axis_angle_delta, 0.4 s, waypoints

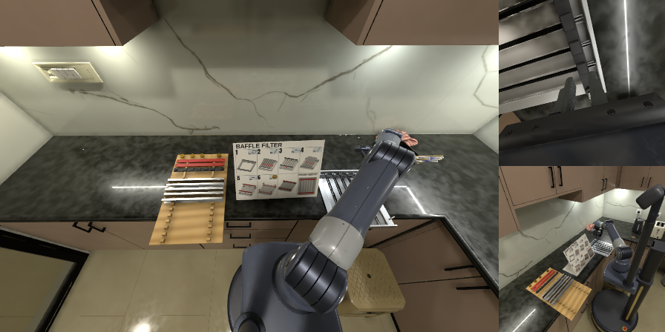R 553 -447 80, 0 0 -100, 100 2 0, 23. Base. Head 0 52. Camera 17 152 787, 62 0 -78, 0 -100 0

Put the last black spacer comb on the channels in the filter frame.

position: -7.0 11.2 6.5; gripper: 2.6
base: 0.0 0.0 0.0
head: 0.0 -0.1
